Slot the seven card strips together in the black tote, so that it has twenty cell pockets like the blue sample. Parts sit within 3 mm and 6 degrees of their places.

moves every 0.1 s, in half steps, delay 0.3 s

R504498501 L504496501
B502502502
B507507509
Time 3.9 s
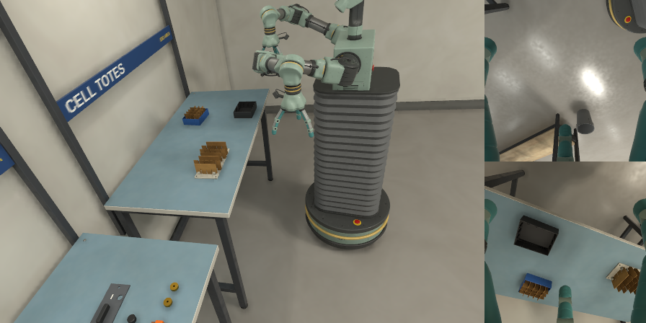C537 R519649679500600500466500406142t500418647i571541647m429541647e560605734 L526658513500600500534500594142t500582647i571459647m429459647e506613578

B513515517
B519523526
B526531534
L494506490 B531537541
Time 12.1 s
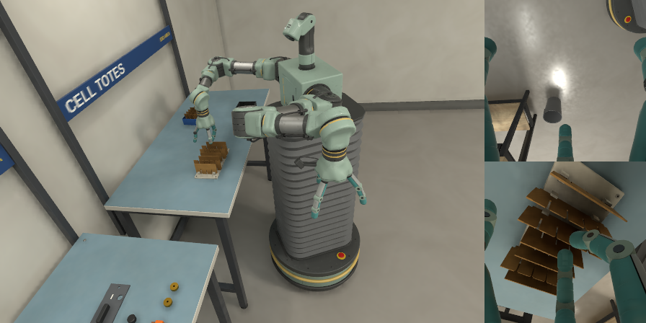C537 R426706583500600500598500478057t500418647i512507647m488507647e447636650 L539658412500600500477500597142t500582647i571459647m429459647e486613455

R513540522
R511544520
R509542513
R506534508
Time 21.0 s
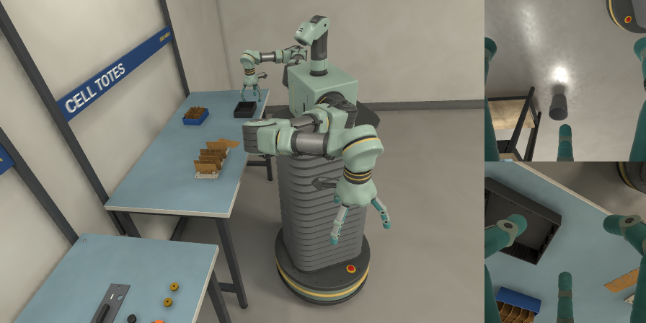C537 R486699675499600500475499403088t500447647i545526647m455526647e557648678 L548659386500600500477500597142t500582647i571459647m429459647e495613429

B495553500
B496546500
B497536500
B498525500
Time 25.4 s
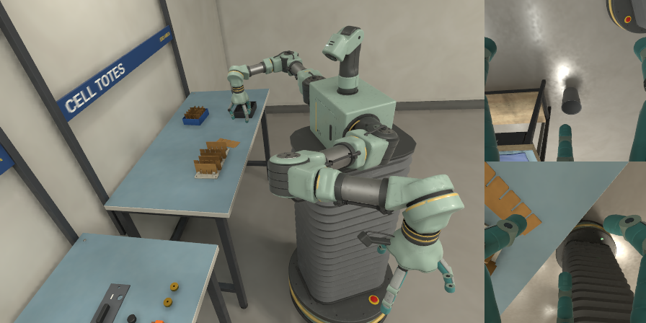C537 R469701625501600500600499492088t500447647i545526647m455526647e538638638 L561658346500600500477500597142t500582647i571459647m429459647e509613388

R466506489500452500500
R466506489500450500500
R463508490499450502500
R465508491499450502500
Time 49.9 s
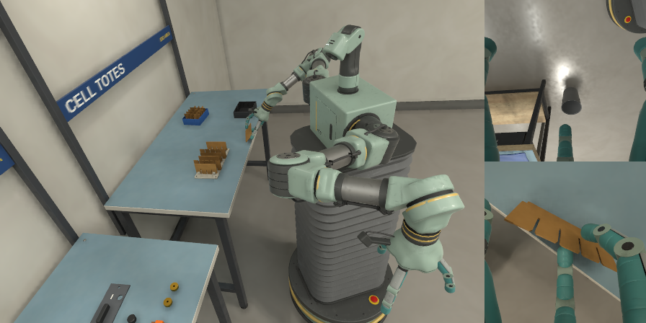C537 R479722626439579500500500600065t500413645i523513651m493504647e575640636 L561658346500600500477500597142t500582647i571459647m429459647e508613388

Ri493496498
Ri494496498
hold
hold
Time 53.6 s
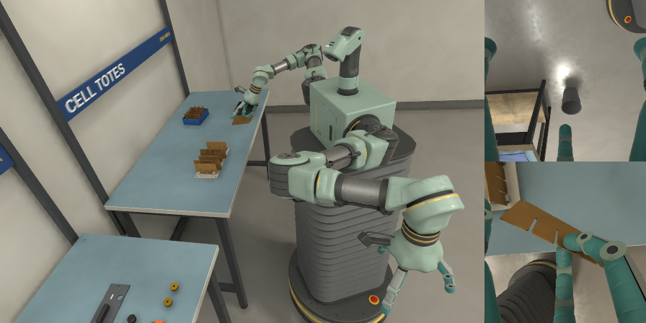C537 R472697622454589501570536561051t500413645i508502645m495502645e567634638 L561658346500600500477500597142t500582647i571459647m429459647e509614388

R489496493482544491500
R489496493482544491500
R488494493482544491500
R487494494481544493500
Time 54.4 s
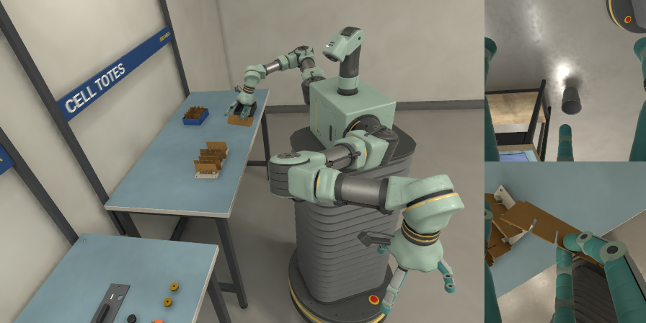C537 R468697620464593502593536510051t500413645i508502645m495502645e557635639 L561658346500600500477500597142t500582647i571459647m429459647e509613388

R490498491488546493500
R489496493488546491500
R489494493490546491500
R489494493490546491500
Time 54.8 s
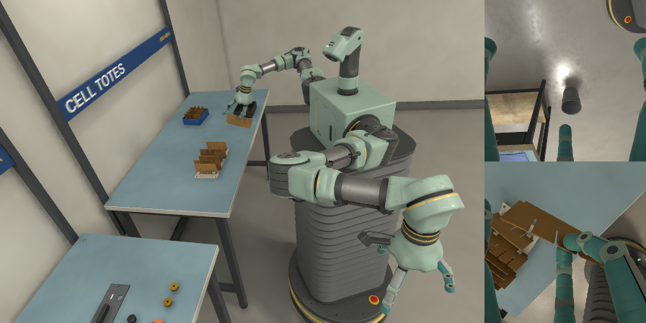C537 R465697619469595501593531483051t500413645i508502645m495502645e552636639 L561658346500600500477500597142t500582647i571459647m429459647e509613388

R489494493490546491500
R489496493488546493500
R489496495488546493500
R489496495488546493500
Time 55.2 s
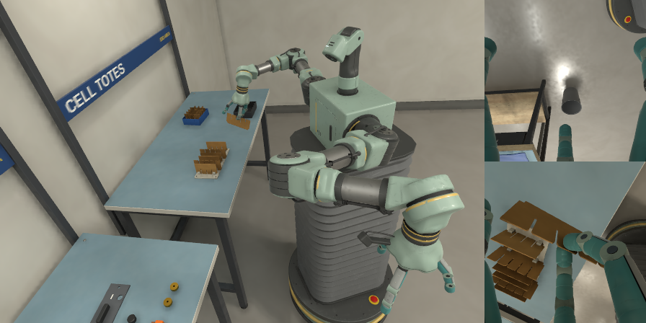C537 R463696618474597502587524456051t500413645i508502645m495502645e546636639 L561658346500600500477500597142t500582647i571459647m429459647e509613388

R489496493488546491500
R488496493490546491500
R488496493492546492500
R488496493494546492500
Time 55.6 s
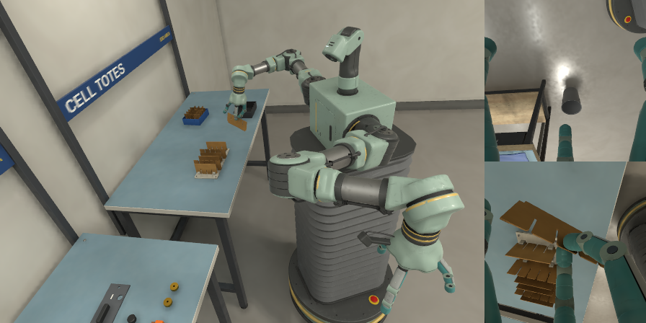C537 R461696618479598502573517433051t500413645i508502645m495502645e541637638 L561658346500600500477500597142t500582647i571459647m429459647e509613388

R489494493496546493500
R489496493498544491500
R489496493498544491500
R489496493498544491500
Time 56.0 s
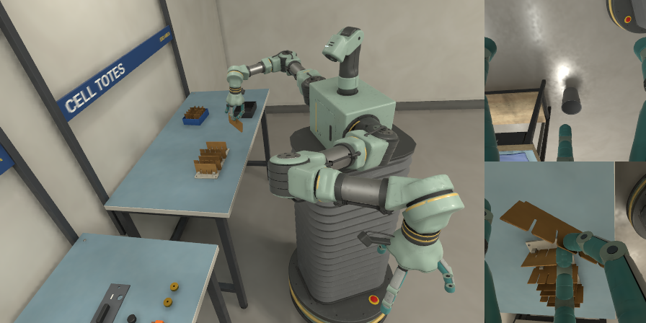C537 R459696616485599501550508414051t500413645i508502645m495502645e534638637 L561658346500600500477500597142t500582647i571459647m429459647e509613388

R489496493498542493500e465498491
R493496494499530496500
hold
hold
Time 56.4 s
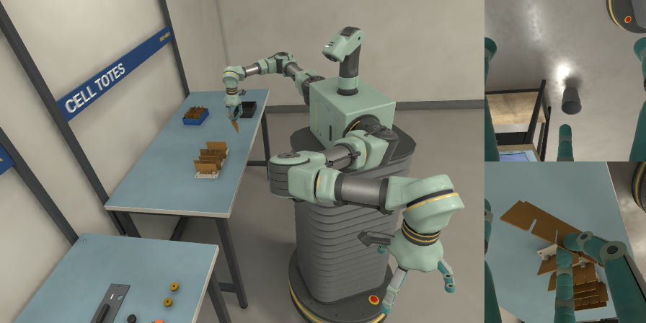C537 R457696616490599503530506405051t500413645i508502645m495502645e530638636 L561658346500600500477500597142t500582647i571459647m429459647e509613388

R502498499500502500500
hold
hold
R499496498499514498500
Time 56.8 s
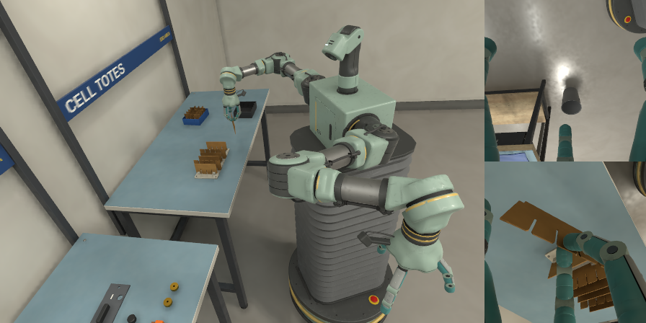C537 R456696615493600504517505402051t500413645i508502645m495502645e528638635 L561658346500600500477500597142t500582647i571459647m429459647e509613388

R495496495497530495500
R491496494496540493500
R491498495496544493500
R491498495495542495500
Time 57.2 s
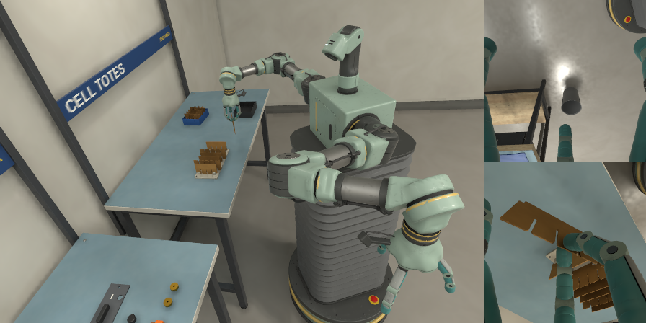C537 R456696615494600503513504401051t500413645i508502645m495502645e527638635 L561658346500600500477500597142t500582647i571459647m429459647e509613388

R491496495495540495500
R495494497497532497500
R497494497497522497500
R499496498498512499500
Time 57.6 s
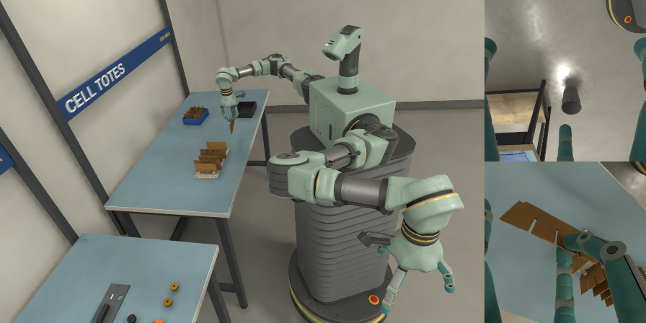C537 R454696614498600502488501401051t500413645i508502645m495502645e523638634 L561658346500600500477500597142t500582647i571459647m429459647e509613388

hold
R502498499500502500500
hold
hold
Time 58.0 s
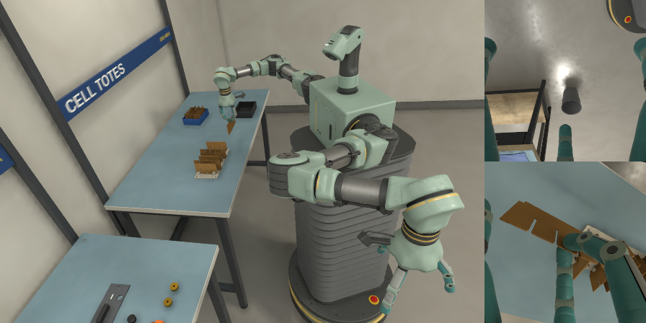C537 R453696614500600500476500403051t500413645i508502645m495502645e521639633 L561658346500600500477500597142t500582647i571459647m429459647e509613388

hold
R502496499
R503496497 B500498500
R504496493 B500497500
R506498493 B500496500
R506498491 B501496500
R507498488 B501495500
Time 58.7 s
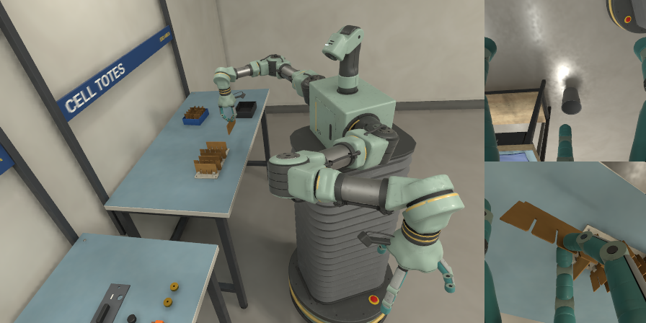C537 R453696614500600500475500403051t500413645i508502645m495502645e521639633 L561658346500600500477500597142t500582647i571459647m429459647e509613388

R506498485 B501494500
R507496481 B500493500
R509496482 B500492500
R511496480 B501491501
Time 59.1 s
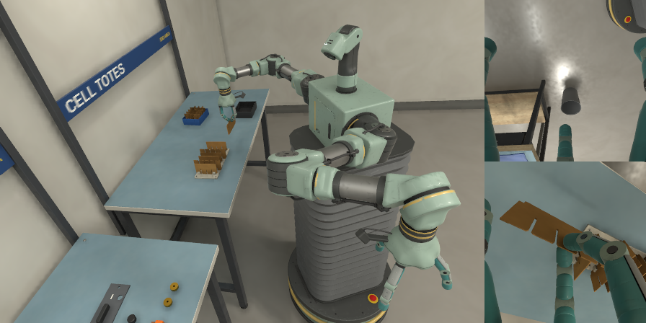C537 R453696614500600500475500403051t500413645i508502645m495502645e521639635 L561658348500600500477500597142t500582647i571459647m429459647e508613390

R511498480 B501490501
R511498476 B501490500
R511498474 B501489500
R512498472 B501488500
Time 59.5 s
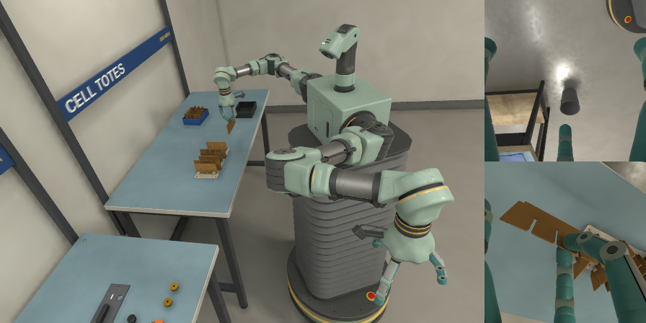C537 R453695614500600500476500403051t500413645i508502645m495502645e519639638 L560658351500600500477500597142t500582647i571459647m429459647e507613393

R512498470 B501488500
R514498471 B502487500
R515496467 B502486500
R513498466 B501486500
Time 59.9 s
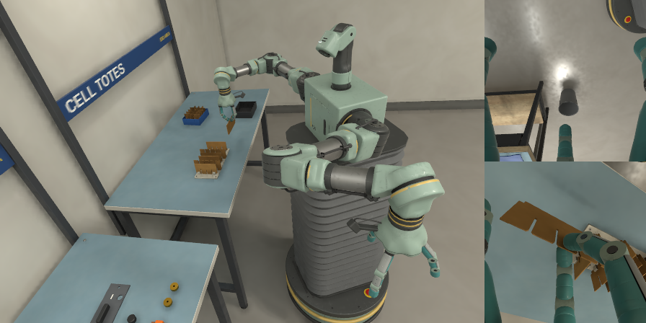C537 R453696614500600500476500403051t500413645i508502645m495502645e518639643 L558658355500600500477500597142t500582647i571459647m429459647e506613398

R514498464 B501486501
R516496463 B501485501
R516496463 B502484500
R516498463 B502484500
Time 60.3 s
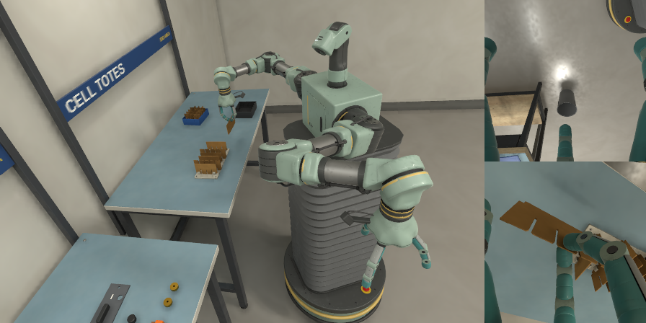C537 R453696615500600500476500403051t500413645i508502645m495502645e515639648 L556658361500600500477500597142t500582647i571459647m429459647e504613403

R514498462 B502484500
R515498459 B501484500
R517496459 B501483500
R519496460 B502483501
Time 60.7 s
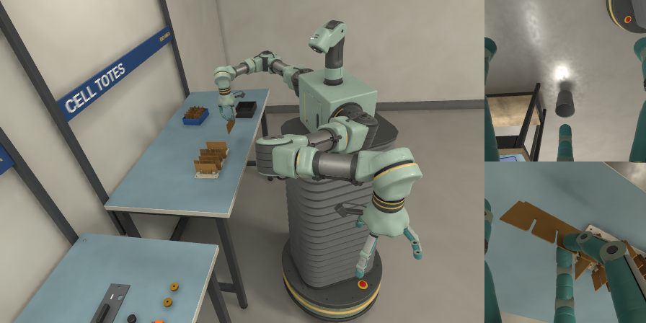C537 R453696615500600500476500403051t500413645i508502645m495502645e511639654 L555658367500600500477500597142t500582647i571459647m429459647e501613410

R519498460 B502483501
R516498457 B501483500
R516498457 B501482500
R517498459 B502482500
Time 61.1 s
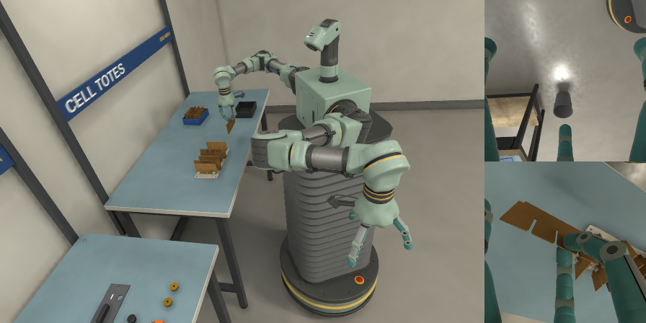C537 R453696615500600500476500403051t500413645i508502645m495502645e507640660 L552658374500600500476500597142t500582647i571459647m429459647e499613416

R517498459 B502483500
R517498459 B502483500
R518496457 B502483501
R517496459 B502483501
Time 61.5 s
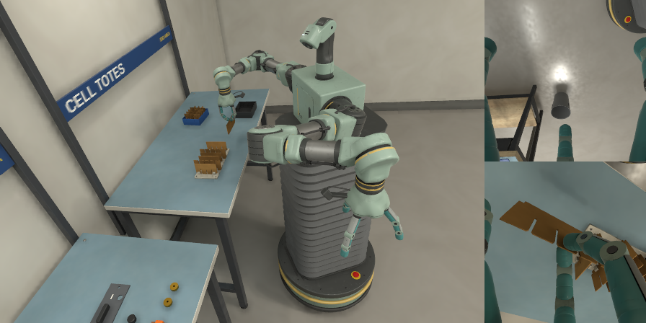C537 R453696615500600500476500403051t500413645i508502645m495502645e501641666 L550658381500600500476500597142t500582647i571459647m429459647e497613424

R517498459e473500486 B501483500
R517498461 B501483500
R517498461 B502484500
R517498461 B502484501
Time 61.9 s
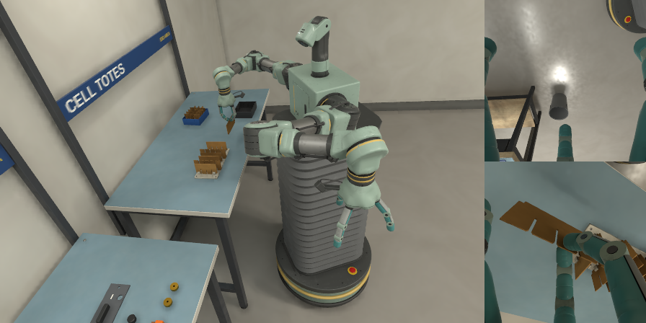C537 R452696615500600500476500403051t500413645i508502645m495502645e494642672 L547658389500600500476500597142t500582647i571459647m429459647e494613432

R515498460 B501485501
R516498463500502500500 B501485500
R518496465 B502485500
R515496467 B502486500
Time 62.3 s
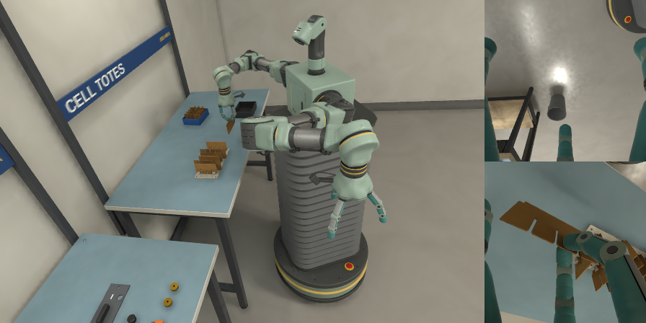C537 R452696615500600500476500403051t500413645i508502645m495502645e489642675 L546658395500600500476500597142t500582647i571459647m429459647e492613437

R513498468 B501487500
R513498468 B501487500
R515498469 B501488501
R514496471 B501489500
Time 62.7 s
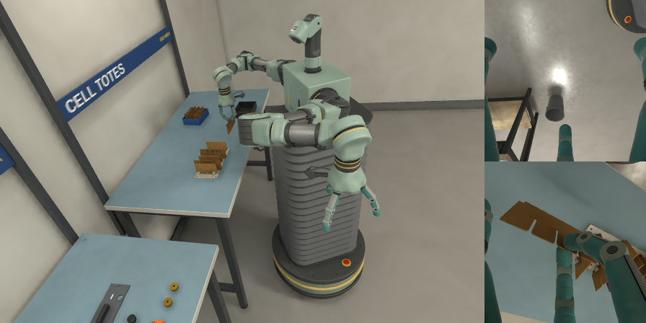C537 R452696615500600500475500403051t500413645i508502645m495502645e482643678 L544658401500600500476500597142t500582647i571459647m429459647e490613443

R512496472 B501489500
R511496476 B501489500
R510498478 B501490500
R510498480 B501492500
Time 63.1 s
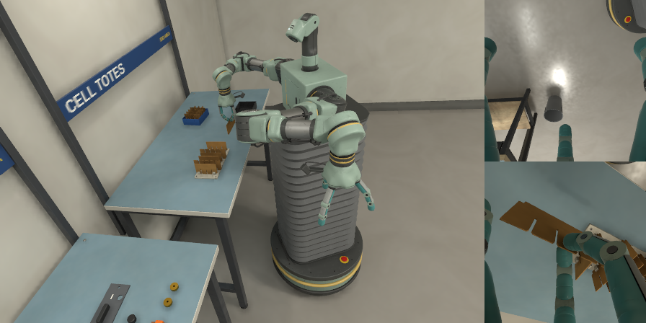C537 R453696615500600500475500403051t500413645i508502645m495502645e476644680 L542658406500600500476500597142t500582647i571459647m429459647e489613448

R510498480 B501493500
R510498480 B501493500
R509498484 B500494501
R507498488 B500495501
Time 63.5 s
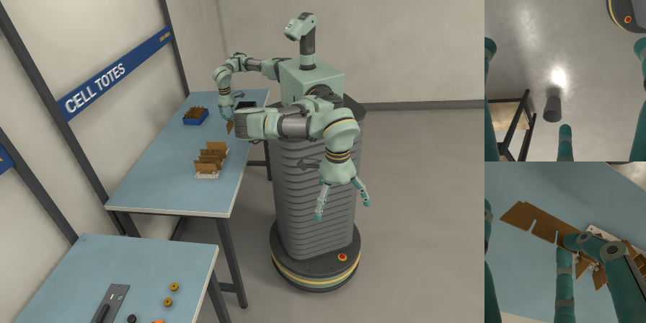C537 R452696615500600500475500403051t500413645i508502645m495502645e472644682 L540658410500600500476500597142t500582647i571459647m429459647e487613452

R507498489 B500495500
R506496491 B501496500
R503498495 B501498500
B500499500
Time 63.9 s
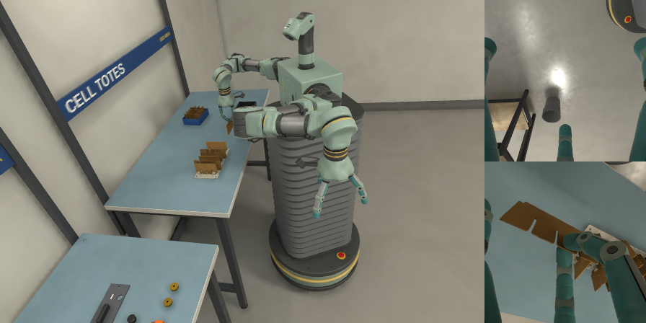C537 R453696614500600500476500403051t500413645i508502645m495502645e469645682 L540658412500600500476500597142t500582647i571459647m429459647e487613454

hold
R505496497
hold
hold
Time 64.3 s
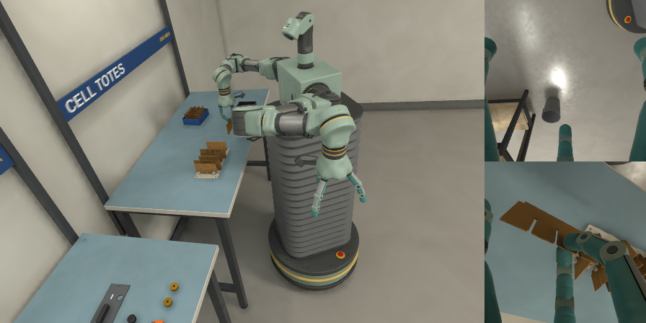C537 R452696614500600500475500403051t500413645i508502645m495502645e467645682 L539658413500600500476500597142t500582647i571459647m429459647e486613456

hold
R510498525
R518496555
R529496593
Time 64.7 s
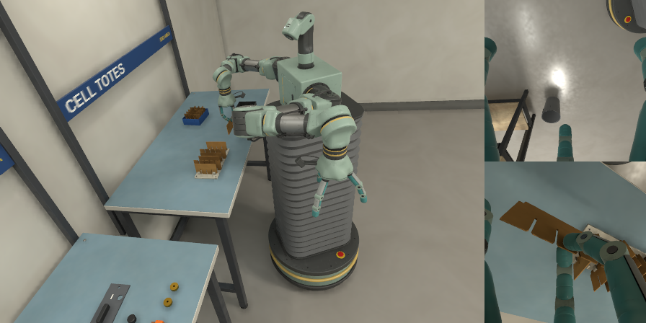C537 R453696614500600500476500403051t500413645i508502645m495502645e467645682 L540658413500600500476500597142t500582647i571459647m429459647e486613456

R534494619
R540496635
R541496641
R543496640
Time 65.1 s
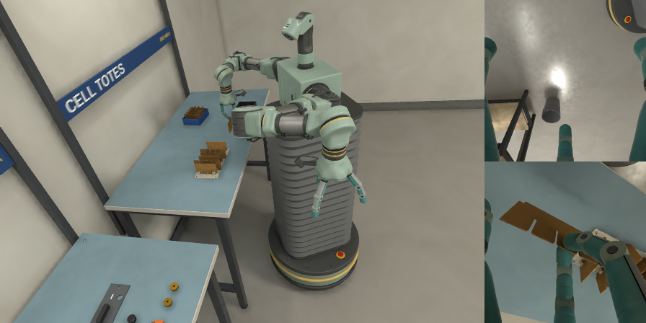C537 R455695621500600500476500403051t500413645i508502645m495502645e474644688 L539658413500600500476500597142t500582647i571459647m429459647e486613456

R542496636
R543496634
R543496634e644464520
R542496636500500500500
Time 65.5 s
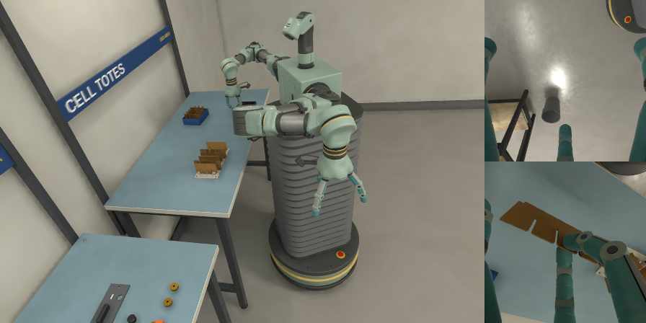C537 R461695644500600500476500403051t500413645i508502645m495502645e501638702 L540658414500600500476500597142t500582647i571459647m429459647e486613456

R542496638
R543496640
R543498640e592476489
R540506631
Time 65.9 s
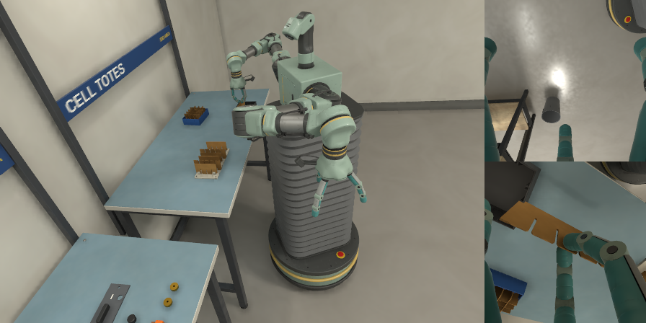C537 R468695666500600499476499403051t500413645i508502645m495502645e526631707 L539658413500600500476500597142t500582647i571459647m429459647e486613456

R535514615
R526526580
R515532543
R506526516
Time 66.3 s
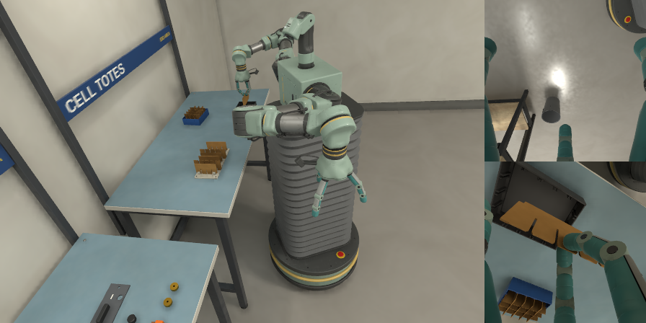C537 R474695689500600499476499403051t500413645i508502645m495502645e543627705 L540658414500600500476500597142t500582647i571459647m429459647e486613456

hold
hold
hold
hold
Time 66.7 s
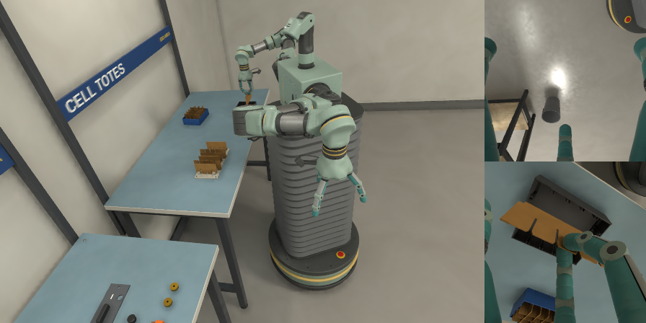C537 R477700700500600499476499403051t500413645i508502645m495502645e546627704 L539658414500600500476500597142t500582647i571459647m429459647e486613456

R500514494
R498532491501500502500
R496542491
R500540494
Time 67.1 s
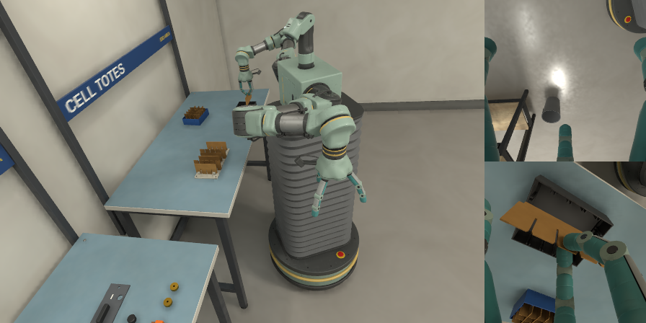C537 R477701700500600500476500403051t500413645i508502645m495502645e546627704 L539658414500600500476500597142t500582647i571459647m429459647e486613456

R501526496
hold
hold
hold
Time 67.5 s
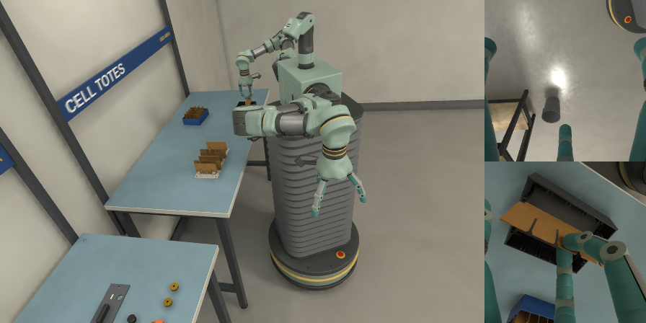C537 R477708699499600500476500403051t500413645i508502645m495502645e545629705 L539658414500600500476500597142t500582647i571459647m429459647e486613456

hold
R501502498e498510501
R501508498
R500514500
R500520500
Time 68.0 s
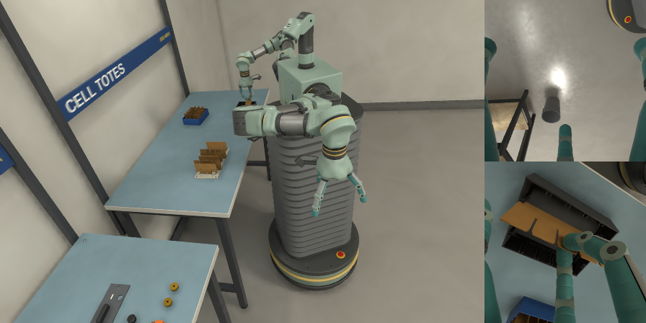C537 R477709699499600500476500403051t500413645i508502645m495502645e544629705 L539658414500600500476500597142t500582647i571459647m429459647e486613456

R500528500
R502536501
R502536501
R502530501
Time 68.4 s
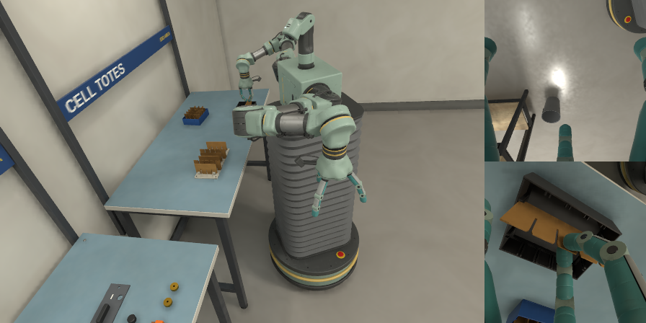C537 R476712698499600500476500403051t500413645i508502645m495502645e544631705 L539658414500600500476500597142t500582647i571459647m429459647e486613456

R500518500
R500508500
hold
hold
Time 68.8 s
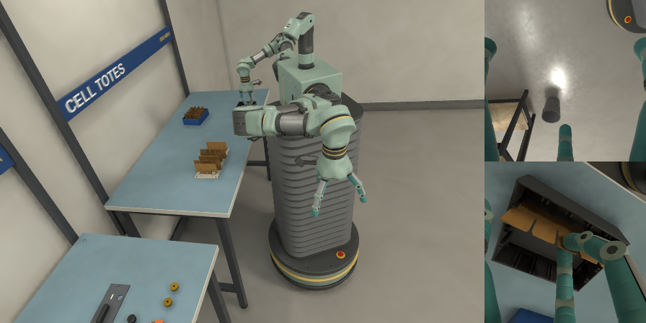C537 R476718699499600500476500403051t500413645i508502645m495502645e542632706 L539658414500600500476500597142t500582647i571459647m429459647e486613456

Ri504503500m495503501
Rm496503500
Ri504503500m496503500
Ri504502500m495503501
Ri502502501
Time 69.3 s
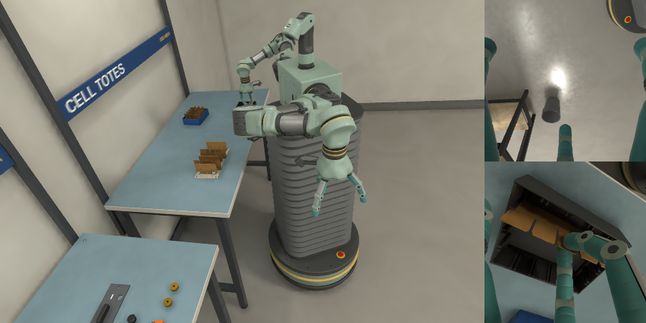C537 R476718699499600500476500403053t500413645i509503645m494503645e541633706 L539658414500600500476500597142t500582647i571459647m429459647e486613456

Ri500502501
Rm499501501
Ri499501501
hold
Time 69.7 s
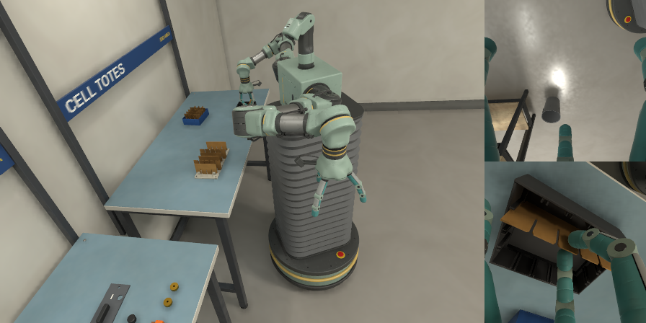C537 R476719699499600500476500403060t500413645i513506646m489506646e541633706 L539658414500600500476500597142t500582647i571459647m429459647e486613456

hold
R503472497
R501446490500498500500
R489428462500486500500
R475430429500474500500e479492503
R463450399500462500500
R453472382500454500500
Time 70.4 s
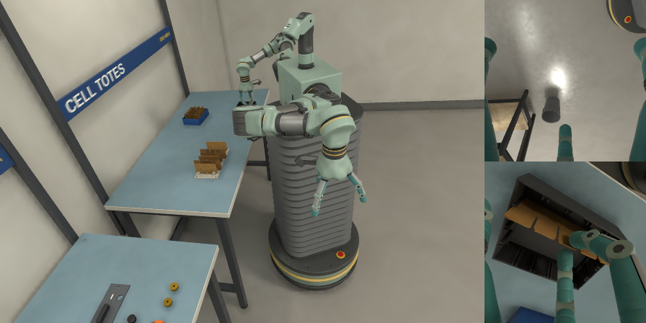C537 R476715698499600500476500403060t500413645i512507647m488507647e542632706 L539658414500600500476500597142t500582647i571459647m429459647e486613456

R447488374500450500500
R445496371498450499500
R446498370498450499500
R447498366498450499500
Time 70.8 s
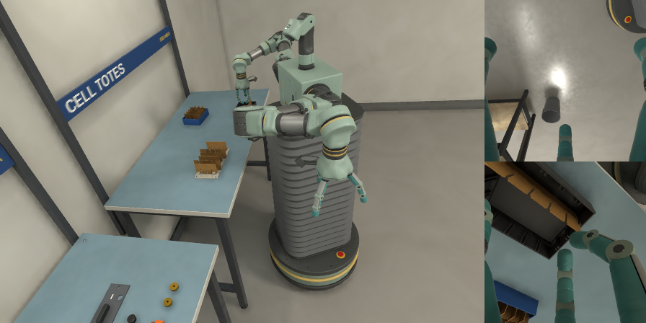C537 R470706684499600500494500400060t500413645i512507647m488507647e536631706 L540658413500600500476500597142t500582647i571459647m429459647e486614456

R447498364500448500500
R448500362500448500500e347542461
R448500362500448500500
R446500363500450500500e346536434
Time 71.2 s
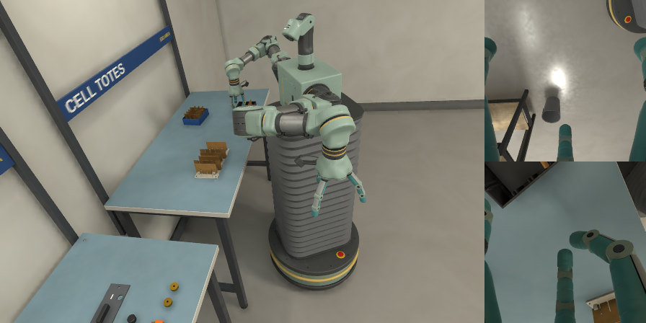C537 R461706663500600500523500403060t500413645i512507647m488507647e516635706 L539658414500600500476500597142t500582647i571459647m429459647e486613456

R444500363500450500500
R443498365500450500500
R445496365500448500500
R447496366499448502500
